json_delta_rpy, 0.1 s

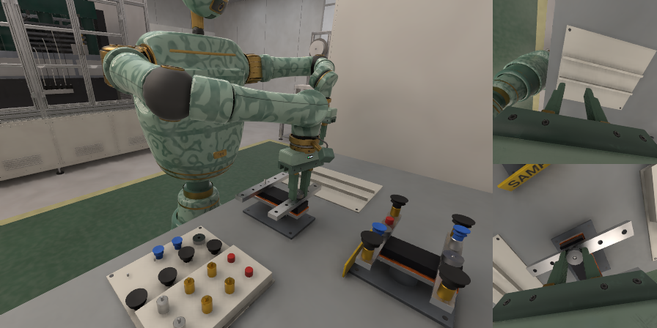R 489 -29 98, 0 0 -100, -23 -97 0, 27. L 367 271 150, 0 0 -100, 100 1 0, 37. Base. Camera 754 -508 393, -63 67 -38, 72 69 2

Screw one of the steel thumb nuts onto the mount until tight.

{"right": {"position": {"x": 0.4, "y": -0.1, "z": 0.0}, "rotation": {"roll": 0.1, "pitch": 0.2, "yaw": -12.1}, "grip": 0.16}}
